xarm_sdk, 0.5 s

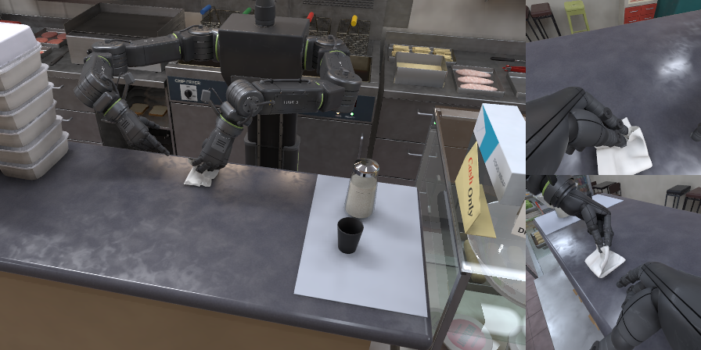R 554 -165 1265, -53 49 -69, 80 56 -22, 61, tips 12 -11 103, 12 89 103, 5 37 62, -8 33 56, -18 33 50. L 627 -42 1257, -27 -54 -79, -95 0 32, 0, tips 12 -34 106, 22 -41 105, 6 -44 107, -8 -35 48, -18 -35 44. Camera 1473 297 1900, -78 -17 -60, -21 98 1
right.set_servo_cartesian([554.4, -165.1, 1264.5, -162.0, -43.7, 112.3])
right.set_gripper_position(646)
right.move_thumb(12.3, -10.9, 102.8)
right.move_index(12.3, 89.3, 103.4)
right.move_middle(5.2, 36.7, 62.5)
right.move_ring(-8.1, 33.5, 55.8)
right.move_little(-17.8, 33.0, 50.1)
left.set_servo_cartesian([626.6, -41.8, 1257.0, 158.0, -31.0, -78.3])
left.set_gripper_position(0)
left.move_thumb(12.5, -33.9, 106.0)
left.move_index(21.6, -41.1, 105.3)
left.move_middle(6.5, -43.9, 106.9)
left.move_ring(-8.0, -35.1, 48.1)
left.move_little(-18.1, -34.9, 43.6)

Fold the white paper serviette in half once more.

right.set_servo_cartesian([554.2, -166.8, 1264.6, -161.9, -43.6, 112.2])
right.set_gripper_position(647)
right.move_thumb(12.3, -11.0, 102.7)
right.move_index(12.3, 89.4, 103.3)
right.move_middle(5.4, 36.7, 61.7)
right.move_ring(-8.2, 33.5, 55.8)
right.move_little(-17.6, 33.0, 50.2)
left.set_servo_cartesian([630.2, -42.7, 1251.3, 156.9, -31.0, -77.8])
left.set_gripper_position(3)
left.move_thumb(13.6, -47.3, 102.2)
left.move_index(18.7, -35.3, 103.3)
left.move_middle(5.2, -36.8, 103.5)
left.move_ring(-8.1, -34.6, 48.5)
left.move_little(-17.9, -34.9, 43.5)
